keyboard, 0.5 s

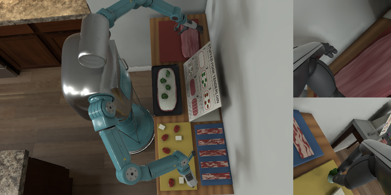R 108 1448 94, 0 100 0, 44 0 -90, 0, tips 15 35 124, 17 50 125, 7 44 65. L 173 1436 1070, 0 100 0, -100 0 -1, 96, tips 15 32 111, 21 -125 112, 4 -125 113. Base. Camera 2367, -9 92 38, 100 9 0

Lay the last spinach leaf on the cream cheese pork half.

R> a11 r6 w34 q5 middle 0 1 -1
